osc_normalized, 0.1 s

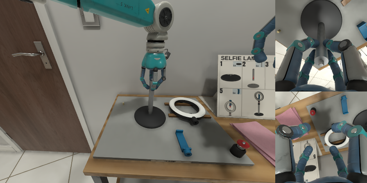R 356 -254 302, 0 0 -100, 89 45 0, 53, tips 0 -33 124, 33 0 123, 0 33 123, -33 0 123. L 515 -36 169, 0 0 -100, 7 -100 0, 15, tips 0 14 124, 13 0 123, 0 -15 123, -15 0 123. Base. Head 3 29. Camera 167 4 334, 88 4 -48, 5 -100 0

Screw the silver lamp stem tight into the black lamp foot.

[0.000, 0.000, 0.000, 0.000, 0.000, 0.000, 0.16, 0.000, 0.000, 0.000, 0.000, 0.000, 0.000, 0.000, 0.000, 0.000, 0.000, 0.000, 0.000, 0.000, 0.000, 0.000, 0.003, -0.009, -0.156, 0.99, 0.000, 0.000, 0.000, 0.000, 0.000, 0.000, 0.000, 0.000, 0.000, 0.000, 0.000, 0.000, 0.000, 0.000, 0.000, 0.000, 0.000]
